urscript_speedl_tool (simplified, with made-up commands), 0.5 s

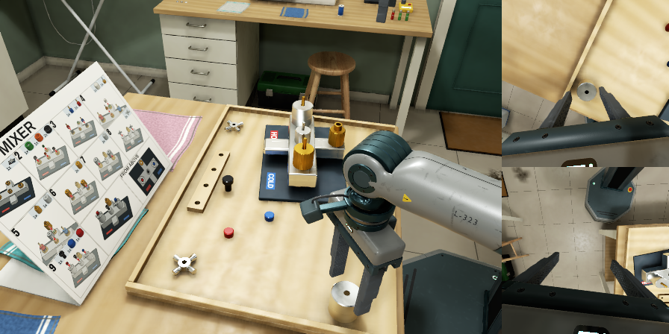R 379 423 1232, 0 100 0, -42 0 -91, 128. L 161 606 438, 0 100 0, -36 0 93, 68. Base. Camera 687, 0 63 78, 100 0 0

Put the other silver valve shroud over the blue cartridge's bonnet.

right: speedl(in_tool([0.000, 0.000, 0.000, 0.00, 0.00, 0.00]), a=5)
right: rq_move(0)
left: speedl(in_tool([-0.002, 0.006, 0.066, 0.00, -0.01, 0.00]), a=5)
left: rq_move(119)
set_base([0.000, 0.000, 0.000])
